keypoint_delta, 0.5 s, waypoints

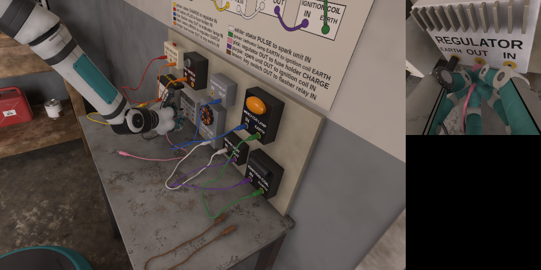R -61 492 772, 50 40 77, 9 86 -50, 6, tips 0 -10 147, 11 -3 146, 6 9 147, -7 11 147, -11 -4 147. Base. Camera 553, 3 59 80, 100 -5 0

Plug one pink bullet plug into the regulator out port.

R509499504501505497500494504t500509494i487504492m493488492r508488492l515505491 B500500500
